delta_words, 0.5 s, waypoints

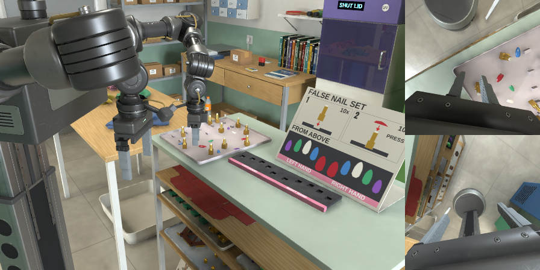R -154 392 737, 0 100 0, -23 0 -97, 110. L -29 561 1231, 0 100 0, 10 0 100, 34. Base. Camera 1489, 0 40 92, 100 1 0

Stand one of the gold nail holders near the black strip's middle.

R right 0 L right 60 down 6 away 26 cw 1 B500500500
